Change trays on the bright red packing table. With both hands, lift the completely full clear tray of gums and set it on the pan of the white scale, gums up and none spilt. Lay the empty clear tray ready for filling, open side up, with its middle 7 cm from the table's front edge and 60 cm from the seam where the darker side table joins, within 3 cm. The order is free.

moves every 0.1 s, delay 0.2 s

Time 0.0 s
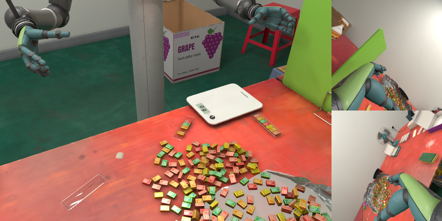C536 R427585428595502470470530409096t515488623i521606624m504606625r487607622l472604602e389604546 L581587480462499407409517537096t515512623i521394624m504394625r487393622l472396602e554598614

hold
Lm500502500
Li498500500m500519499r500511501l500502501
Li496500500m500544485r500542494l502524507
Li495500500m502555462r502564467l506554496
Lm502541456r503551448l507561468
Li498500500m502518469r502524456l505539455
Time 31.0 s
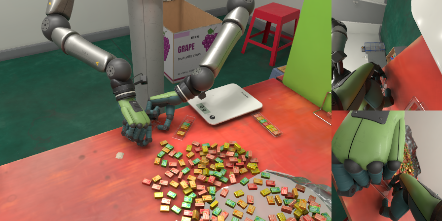C536 R474656414474592472577502437014t517526607i518565608m506544566r490542559l478541554e405598497 L489655431464568436587499451015t516475606i518435608m506456567r490459560l479460555e564584512

Rt499495500i499506500m500500501r500500501l500500501 Lt499506501i499493500m500500501r500500501
Rt498490502i498512499m500500504r500499503l500499502 Lt498510503i498486500m500501503r500500502l500500502
Rt499493501m500500506r500499505l501499504 Lt499506501i498487500m500501505r500502503l500501503
Ri499507500m500500506r500499505l501499504 Li499493500m500501505r500502503
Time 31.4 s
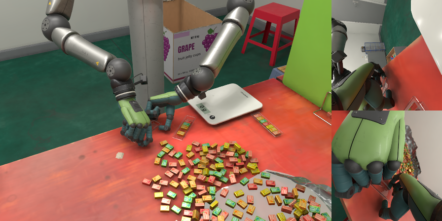C536 R474656414474592472577502437020t517521606i517569608m506544567r490542560l478540554e405598497 L489655431464568436587499451022t516480607i517430607m506456568r490459561l479460555e564584512

Rt500500499r500499503l501499503 Lt500501499i500499500r500501503l500501503
Rm500500502r500500502l500500502 Lt500501499
Rr500500501 Lt500500499i500501500
Li500501500r500499501
Lm500500501
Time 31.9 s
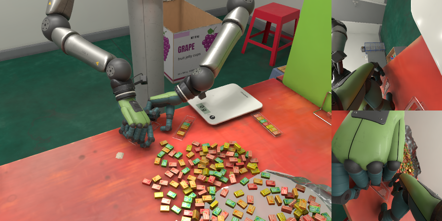C536 R474656414474592472577502437030t516516607i516578608m506543574r490540566l478539559e405598497 L489655431465568436587499451031t515485607i516421607m506457573r490460565l479461559e564584512

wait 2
R497491499 L498491500500499499500
R494483497500499499500 L497484500499498498500
R493484497501497498500 L497486500497494495500
R495489497501496498500 L497492500495491493500
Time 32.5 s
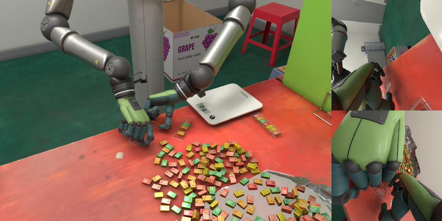C536 R473654413475592471577502437030t516516607i516578608m506543574r490540566l478539559e404597496 L488652431466568435588498452030t515484607i516422608m506457574r490459566l479461559e565583512

R497493498501496499500 L497494500495492494500
R498496499501497499500 L498496501496494496500
R497497499501498499500 L498497501497495496500e504477484
R497497499501498499500 L499497501498495496500e501474482
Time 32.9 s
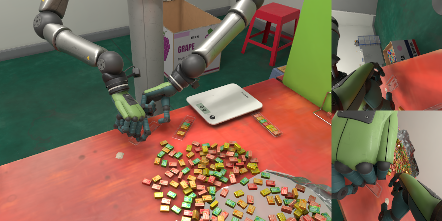C536 R471649412478593471581501441030t516516607i516578608m506543574r490540566l478539559e399595494 L488649431480566428592487462030t515484607i516422608m506457574r490459566l479461559e571577509

R498497498501497499500 L499497500498495496500e499480486
R498496498500497499500 L497497502498496497500e500496497
R496494498500497499500 L497496502498494496500e501520515
R496493499501496498500 L500496501497492494500e499536526
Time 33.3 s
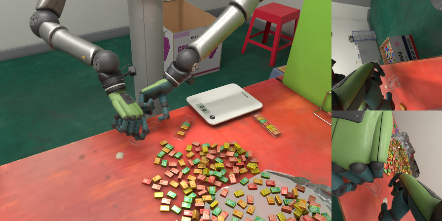C536 R470648411481594472583500444030t516516607i516578608m506543574r490540566l478539559e397593493 L488648431489564424593480470030t515484607i516422608m506457574r490459566l479461559e571567503

R497493498501495498500 L503495498496491493500
R496491497501494498500 L503494498495489492500
R495487496501493498500 L503492499494487490500
R495485497501491498500 L506491499494486488500
